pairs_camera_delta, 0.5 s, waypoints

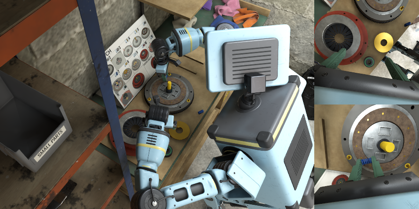R 43 -146 1491, 15 56 81, -21 82 -53, 27. L 13 92 1233, 4 26 96, 99 9 -6, 110. Base. Camera 1237, 0 -57 -82

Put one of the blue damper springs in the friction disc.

R: position x=-10 y=+26 z=-15 rotation rx=+0.9 ry=+3.2 rz=+17.1 grip=-27 | L: position x=+0 y=+0 z=+0
